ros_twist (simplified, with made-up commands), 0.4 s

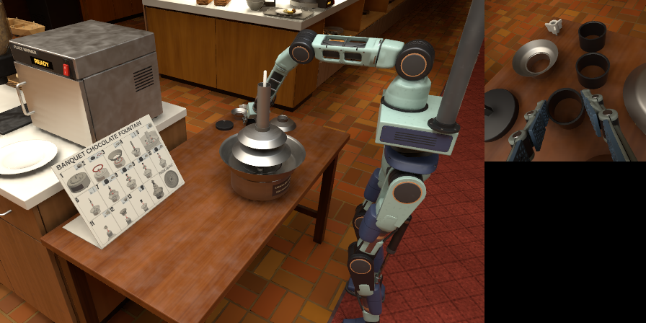R 666 -347 36, 38 -59 -71, -84 -54 0, 51. Base. Camera 151 1313 923, 27 -80 -54, -95 -33 1

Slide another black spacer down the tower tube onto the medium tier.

twist: {linear: {x: 0.000, y: 0.000, z: 0.012}, angular: {x: 0.00, y: 0.00, z: 0.00}}
gripper: {position: 0.038}
cmd_vel: {linear: {x: 0.000, y: 0.000}, angular: {z: 0.000}}
